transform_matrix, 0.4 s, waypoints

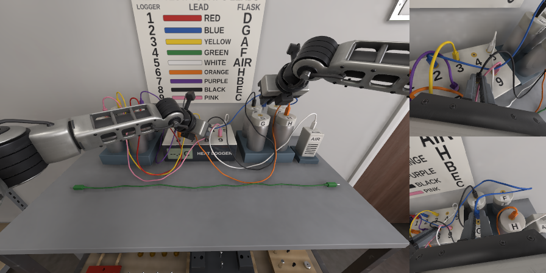R 611 -226 1028, 76 1 -64, 2 -100 1, 11. L 631 -27 902, 61 -47 -64, -60 -80 0, 11. Base. Head -3 31. Camera 129 -4 1192, 85 -4 -52, -4 -100 0
right matrix: 0.644 0.025 0.765 0.611 0.021 -1.000 0.015 -0.226 0.765 0.007 -0.644 1.028; gripper: 0.011
left matrix: 0.511 -0.603 0.612 0.631 -0.384 -0.798 -0.465 -0.027 0.769 0.003 -0.639 0.902; gripper: 0.011
base: 0.000 0.000 0.000
head: -0.044 0.550

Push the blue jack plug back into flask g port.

right matrix: 0.646 0.027 0.763 0.612 0.017 -1.000 0.021 -0.225 0.763 -0.001 -0.646 1.027; gripper: 0.000
left matrix: 0.515 -0.602 0.610 0.632 -0.390 -0.798 -0.459 -0.026 0.763 -0.002 -0.646 0.901; gripper: 0.000
base: 0.000 0.000 -0.001
head: -0.042 0.551
